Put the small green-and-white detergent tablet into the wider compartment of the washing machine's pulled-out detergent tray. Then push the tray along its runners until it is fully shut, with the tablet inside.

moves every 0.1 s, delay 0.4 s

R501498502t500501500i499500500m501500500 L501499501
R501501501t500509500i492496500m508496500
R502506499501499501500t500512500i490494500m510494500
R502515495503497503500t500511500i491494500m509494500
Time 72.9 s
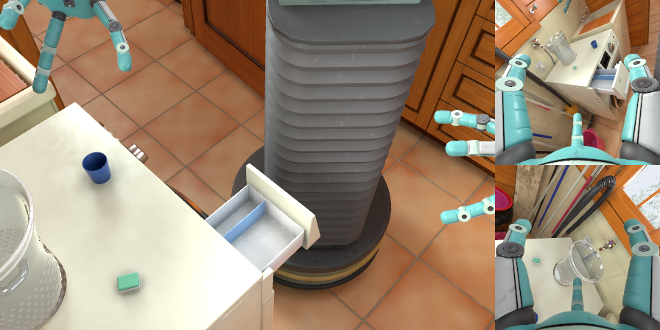C553 R438604374500526403401485497142t500418647i571541647m429541647e406637470 L565631350404524514516504599142t500582647i571459647m429459647e644651399

R503526490506495505500t500508499i491495499m509495499
R504538485509493506500t500506500i491495500m509495500
R505549481511492508500t500505500i491495500m509495500
R505557479513491509500t500506500i490494500m510494500
R506561478514490509500t500507500i490494500m510494500
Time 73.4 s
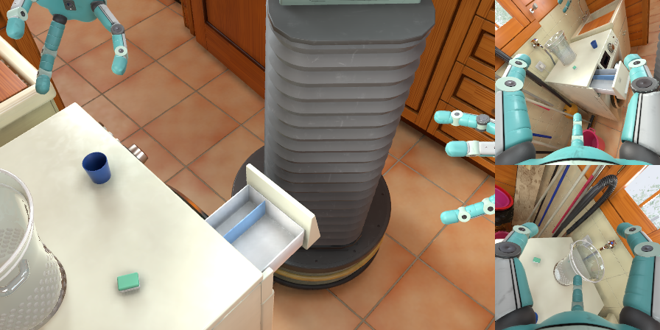C553 R439606373501527404402484495124t500430647i560535647m440535647e406638470 L565631350404524514516504599142t500582647i571459647m429459647e644651399

R505563477514489509500t500508500i490494500m510494500
R506563476514489509500t500508500i490494500m510494500
R505558478513490509500t500508500i490494500m510494500
R505549482511492508500t500508500i491495500m509495500
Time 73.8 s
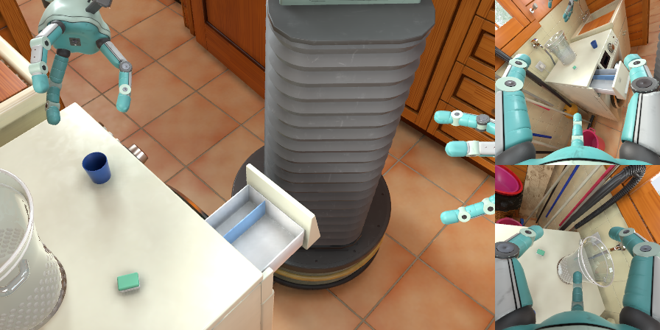C553 R440620368506538407404478485105t500436647i551529647m449529647e407639471 L565631350404524514516504599142t500582647i571459647m429459647e644651399

R503542486509493507500t500508500i495498500m505497500e496471484
R502540487509494506500t500511500i497498500m503498500e501494479
R502546484510493507500t500501500i498499500m502499500e507520473
R504553480512491508500t500507499i488493497m512493497
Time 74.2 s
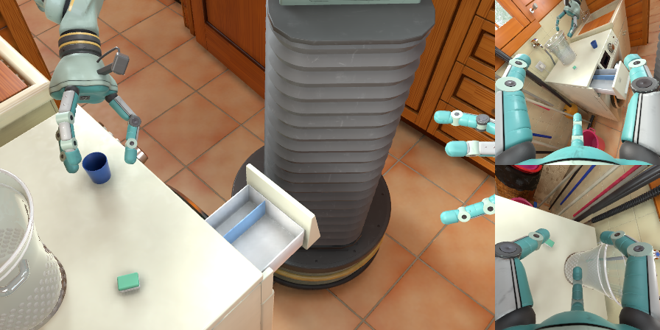C553 R441641359512553416409472470081t500446647i539523647m461523647e405633469 L565631350404524514516504599142t500582647i571459647m429459647e644651399

R507557478513490509500t500505500i499500500m501500500
R508555478512490509500t500509499i492495498m508495498
R508547482511491507500t500503500i505503501m495503501
R506537486508493506500
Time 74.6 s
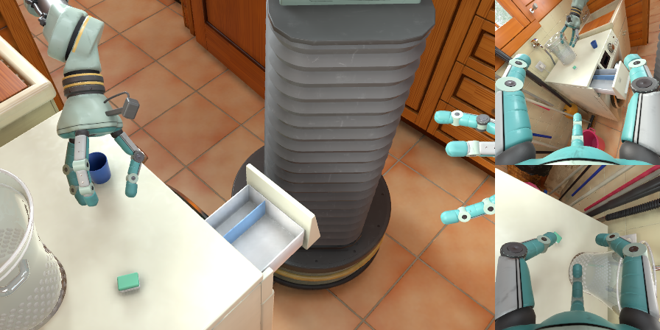C553 R442656354513562423413469460066t500456647i534520647m466520647e405629463 L565631350404524514516504599142t500582647i571459647m429459647e644651399

R504525491506495504500
R502516495504497503500
R501508498
hold
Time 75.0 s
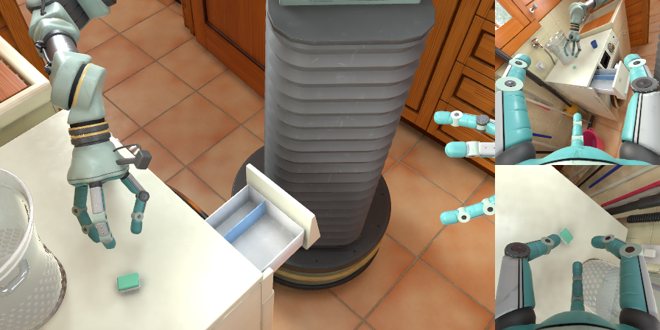C553 R443675347515574434421468447052t500463646i528516646m472516646e410640452 L565631350404524514516504599142t500582647i571459647m429459647e644651399

hold
hold
hold
hold
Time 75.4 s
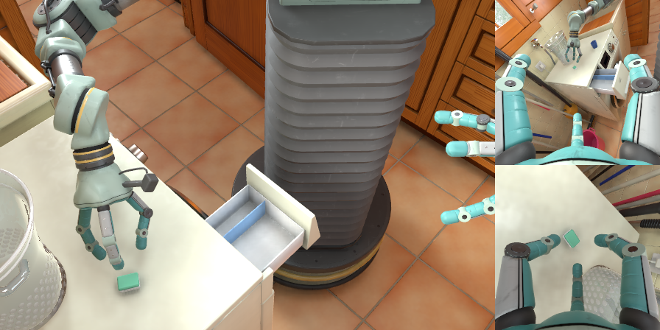C553 R444682344515578439425469441060t500462646i533519647m467519647e412644447 L565631350404524514516504599142t500582647i571459647m429459647e644651399

R501498502
R501497503
hold
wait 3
R502501499
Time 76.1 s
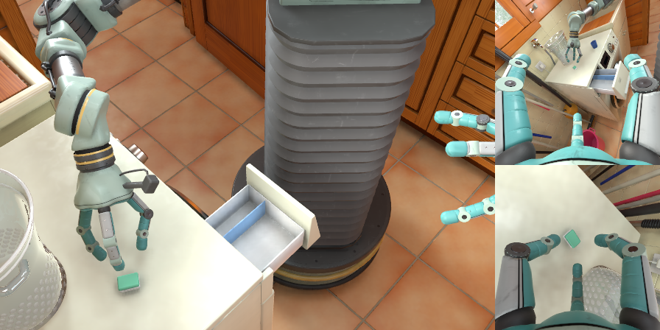C553 R444682345515578439425469441060t500462646i533519647m467519647e412644447 L565631350404524514516504599142t500582647i571459647m429459647e644651399

R503505496
R504511490
R504517486499501501500
R505520483
R505521482t500503500i498499500m502499500
R505517485500500500500t500505499i493496498m508496498
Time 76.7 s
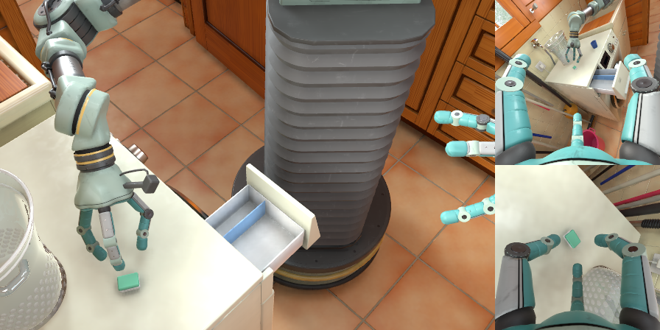C553 R444683344515578439425469441060t500462646i533519647m467519647e412644447 L565631350404524514516504599142t500582647i571459647m429459647e644651399

R504513490t500502500i498499500m502499500
R503507495t500507499i491495498m509495498
Rt500499501i502501501m497501501
hold
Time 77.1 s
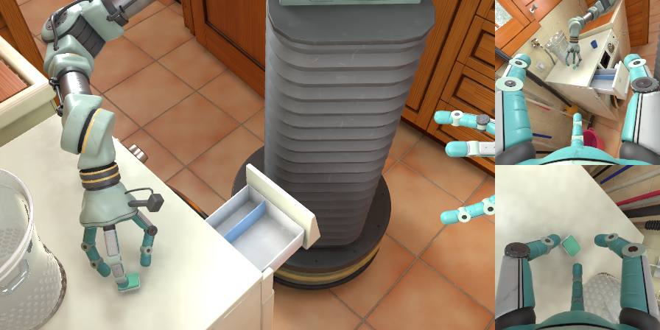C553 R445689339514578439425468442060t500462646i533519647m467519647e416649442 L565631350404524514516504599142t500582647i571459647m429459647e644651399

Rt500502501i499499501m501499501
Rt500504500
Rt500505500
Rt500505500i496498500m504498500
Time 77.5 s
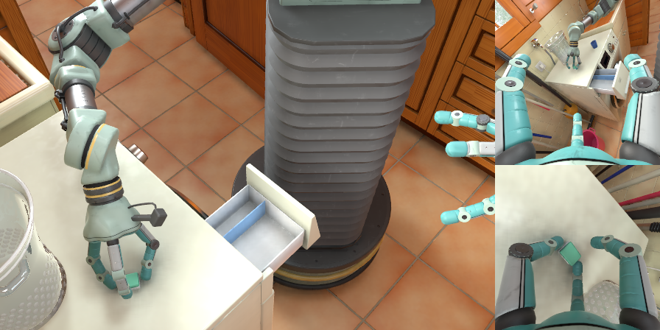C553 R446693336515578439425469442046t500468646i526515645m474515645e418652440 L565631350404524514516504599142t500582647i571459647m429459647e644651399

Rt500504499i496498499m504498499
Rt500512496i485491494m516491494
R501497501t500520491i476486487m525485486
R501492501m524484486
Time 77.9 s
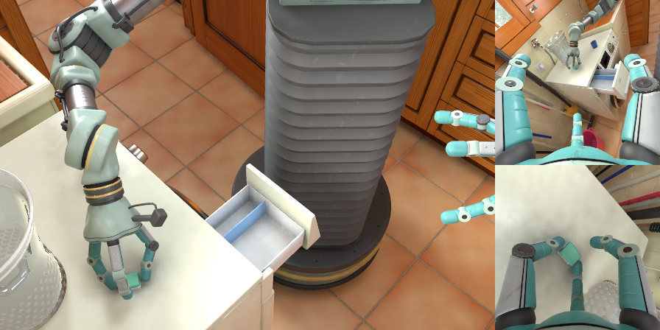C553 R446693336515578439425469442044t500470647i526515646m474515646e418652440 L565631350404524514516504599142t500582647i571459647m429459647e644651399

R501486501t500518493i488493494m517482490
R500476501t500513496i503502504m505481496e499494495
R501470501t500510497i510507508m499483498
R501470501t500507498i513509508m498485499
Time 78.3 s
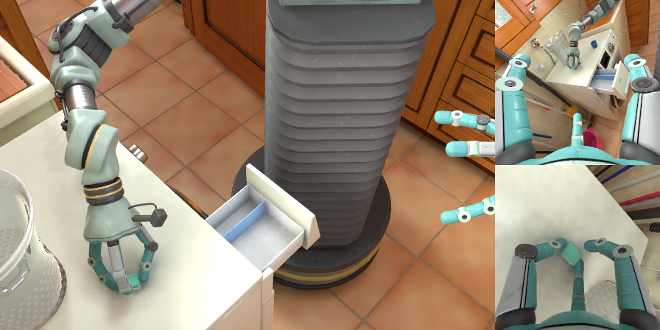C553 R446693336515578439425469442024t500474645i509505639m483517644e418652440 L565631350404524514516504599142t500582647i571459647m429459647e644651399

R501476501t500506498i510506505m498489499
R501485502t500504499i507504503m501493499
Rt500503499i505502502m502495499
Ri504502501m503496498
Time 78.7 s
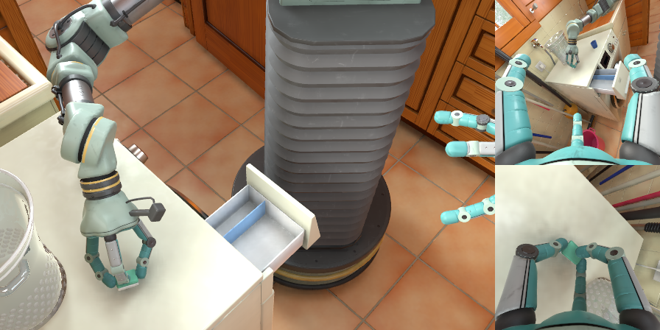C553 R446687336515578439425469442023t500474646i507504640m483517645e417650439 L565631350404524514516504599142t500582647i571459647m429459647e644651399

Rt500502499i504502501m502497499
hold
hold
R504498503500502499500t500504499i500499500m504496498
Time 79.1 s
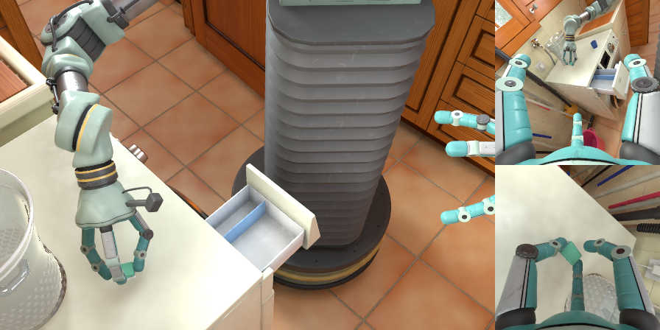C553 R446681336515578439425469442035t500473647i518511645m476514647e416647439 L565631350404524514516504599142t500582647i571459647m429459647e644651399

R508498506501505498500t500505499i497498499m506495498
R515498510503511496500t500506498m507494497
R521497514505516495500
R527497517507519494500t500504499i499500500m504494498
R529497519507521493500t500503499i502501500m502495498
